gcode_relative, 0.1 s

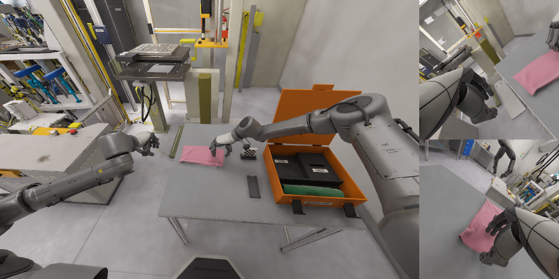R 630 -23 854, 1 4 -100, 10 99 5, 48, tips 13 19 134, 25 83 136, 7 83 135, -11 84 132. L 570 305 938, 17 -1 -98, -98 7 -18, 27, tips 15 -29 134, 25 -72 135, 6 -72 135, -11 -72 132. Base. Camera 138 6 1449, 71 4 -70, 6 -100 0

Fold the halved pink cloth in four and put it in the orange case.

T1 G91 G1 X0.0 Y0.0 Z-5.0 A0.0 B0.0 C0.0 S47.8
T2 G91 G1 X0.0 Y0.0 Z0.0 A0.0 B0.0 C0.0 S27.6
